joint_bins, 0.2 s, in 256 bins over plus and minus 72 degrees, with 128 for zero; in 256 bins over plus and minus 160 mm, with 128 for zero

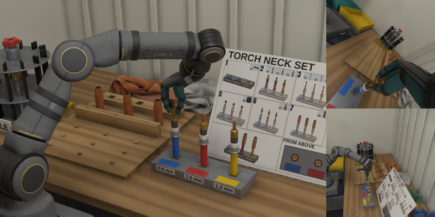R joints 8 35 -42 70 53 105 -125, 455 -160 172, 0 0 -100, 18 98 0, 11, tips 13 26 104, 17 51 105, 4 49 105. Torso joints 470. Base. Camera -610 -789 792, 76 47 -45, 51 -86 -5

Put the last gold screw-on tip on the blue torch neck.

128 128 128 129 128 127 127 0 128 128 128 128 128 128 128 128 128 128 128 128 128
